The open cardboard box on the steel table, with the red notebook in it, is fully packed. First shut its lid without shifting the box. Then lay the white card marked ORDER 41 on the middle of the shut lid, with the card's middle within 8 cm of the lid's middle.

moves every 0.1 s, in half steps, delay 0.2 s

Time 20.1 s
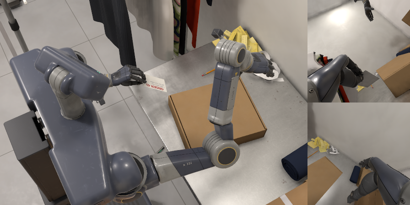C559 R571775442500600500588500548096t515488623i521606624m504606625r487607622l472604602e545784382 L483875505586549512451587493000t515462624i521451625m505451625r487453622l472451609e417856428

L604498461502516502500
L605500459502516502500
L603502459500514502500
L601502459500514502500
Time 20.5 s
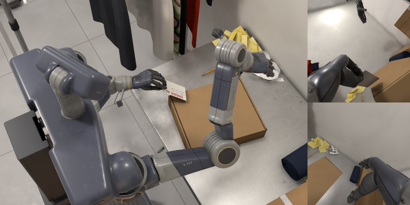C559 R572775442500600500588500548096t515488623i521606624m504606625r487607622l472604602e545784382 L509874495586551500449586500000t515462624i521451625m505451625r487453622l472451609e415857433

L602502461502516502500
L602502461502516502500
L598510464501512504500t501485495r501502498
L593518468501510506500
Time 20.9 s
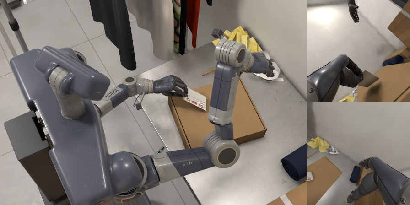C559 R572775442500600500588500548096t515488623i521606624m504606625r487607622l472604602e545784382 L532875486585552490448585506000t515462624i521451625m505451625r487453622l472451609e420859444

L587524468501508508500
L576532471503506509500
L550538480502504511500
L524540490502502511500
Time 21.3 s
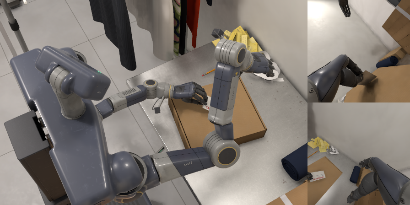C559 R572775442500600500588500548096t515488623i521606624m504606625r487607622l472604602e545784382 L550880478581557485444582510000t515462624i521451625m505451625r487453621l472451609e430859455

L503536494503500509500
L494528499503500507500i500508497r501500500
L494516499
L496506499500500502500
